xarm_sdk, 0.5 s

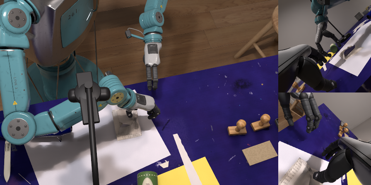R 495 -163 818, -2 -5 -100, 80 60 -4, 50, tips 15 14 125, 21 79 126, 4 79 125. L 462 -33 812, 32 -46 -83, -46 69 -56, 57, tips 15 -11 124, 21 -83 125, 4 -83 125. Camera 720 -727 2065, -19 45 -88, 87 50 7
right.set_servo_cartesian([495.4, -162.9, 817.5, -177.6, 1.6, 126.7])
right.set_gripper_position(443)
right.move_thumb(15.1, 14.0, 124.5)
right.move_index(21.2, 79.0, 125.6)
right.move_middle(3.9, 78.9, 125.5)
left.set_servo_cartesian([461.9, -33.5, 812.2, -145.8, 0.5, -145.7])
left.set_gripper_position(506)
left.move_thumb(15.1, -10.9, 124.4)
left.move_index(20.9, -82.9, 125.2)
left.move_middle(4.2, -83.3, 125.0)

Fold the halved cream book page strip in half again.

right.set_servo_cartesian([483.2, -175.3, 814.1, -154.8, 2.4, 129.4])
right.set_gripper_position(230)
right.move_thumb(16.2, 31.5, 121.5)
right.move_index(21.2, 65.1, 123.6)
right.move_middle(3.9, 69.0, 123.5)
left.set_servo_cartesian([397.6, -92.9, 817.5, -161.6, 12.4, -141.1])
left.set_gripper_position(249)
left.move_thumb(15.1, -22.4, 124.3)
left.move_index(20.9, -71.5, 125.3)
left.move_middle(4.2, -71.6, 125.1)
